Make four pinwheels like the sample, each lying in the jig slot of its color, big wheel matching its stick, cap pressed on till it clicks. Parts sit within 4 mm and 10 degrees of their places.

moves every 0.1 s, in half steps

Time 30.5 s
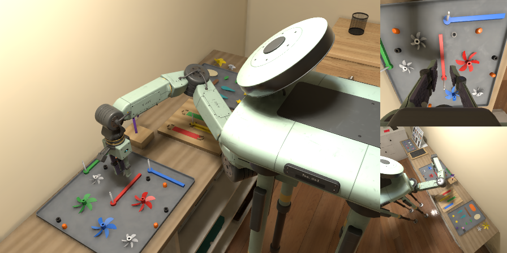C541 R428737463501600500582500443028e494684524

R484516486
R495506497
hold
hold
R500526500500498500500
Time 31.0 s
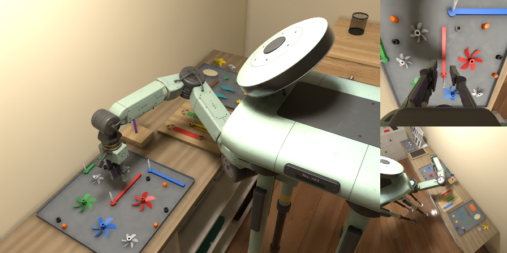C541 R426739461500600500585500447028e492685523

R503554499
R503568499
R500568500
R500554500
R500538500
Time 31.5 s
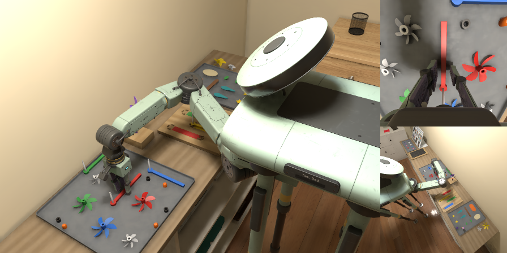C541 R426756461500600500585500447028e491693525

R500522500
hold
hold
R500498500500500500472
hold
R500500500
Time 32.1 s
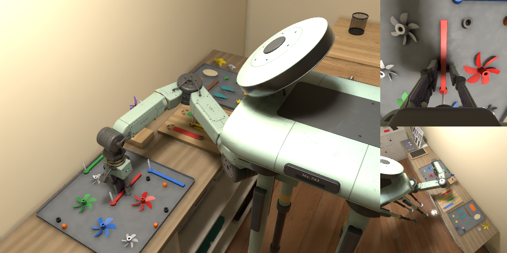C541 R426757461500600500585500447024e490694525

hold
hold
hold
hold
hold
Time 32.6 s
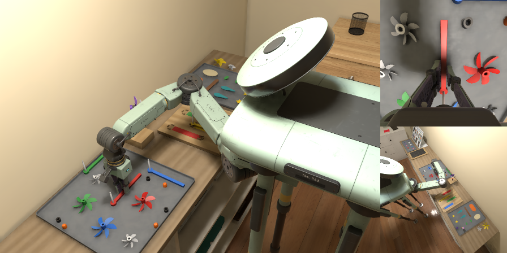C541 R426757461500600500585500447011e490694525

hold
hold
R500474500500508500500
R502446501500516500500
R506418505500528500500
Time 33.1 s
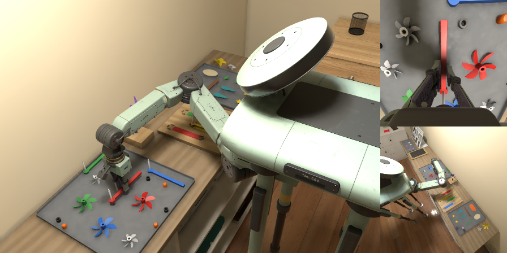C541 R426752461500600500582500443011e491691524

R515408516500538500500
R539428540500542500500
R562462562500542500500
R572488573499540497500
R576500578499542497500
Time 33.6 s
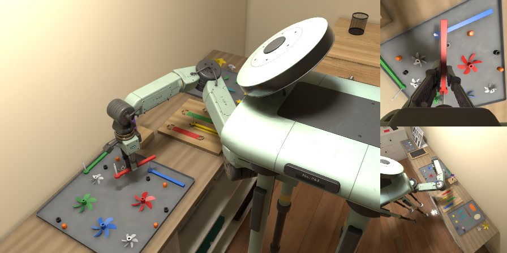C541 R438737473499600500555500417011e510682529

R578508578501542498500
R578508578501542498500e613512518
R577508580501542498500
R574508579501540498500
R570508581501542498500
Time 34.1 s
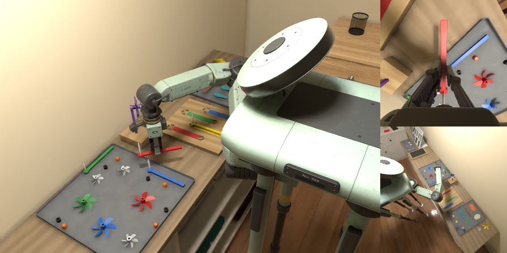C541 R459738494499600500519500402011e541684533

R569508585498542499500
R563508591500542500500
R555506594501542498500
R545506598501542498500
R537508601501542498500
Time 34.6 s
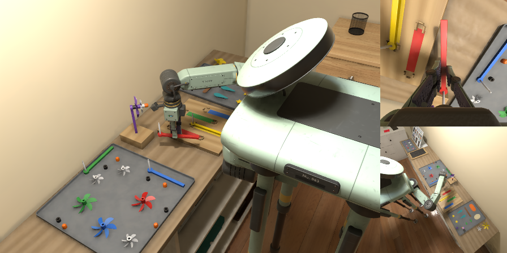C541 R475740519500600499479499402011e565688528

R529518599503540499500
R521528596503540499500
R512538563502532501500
R506542534502524501500
R502528510502512501500
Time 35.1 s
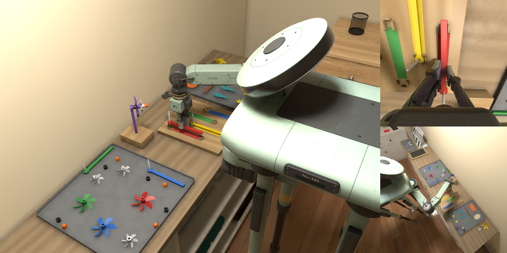C541 R480748539500600500449500414011e570691527

hold
hold
hold
R498510499
R497520501
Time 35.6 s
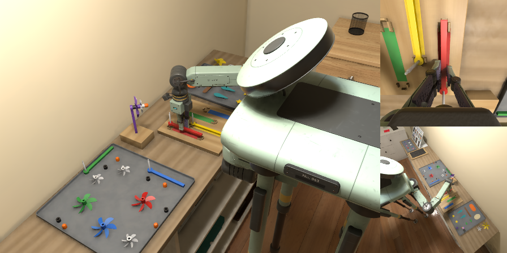C541 R480750539500600500448500415011e570692527

R497522501
R500516500
R500510500
R500506500
hold
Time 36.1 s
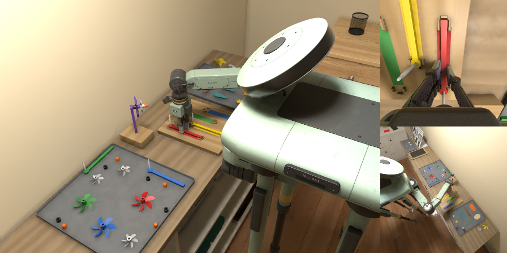C541 R480754539500600500448500415011e570693528

hold
R500502500500502500517
hold
R500500500502500501500
hold
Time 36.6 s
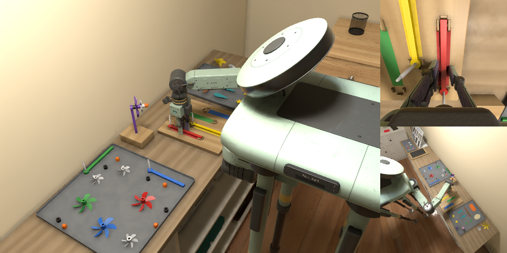C541 R480754539500600500447500415027e570693528

hold
hold
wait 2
R500474500500486500496
R500446500500468500500
R500420500498454499500
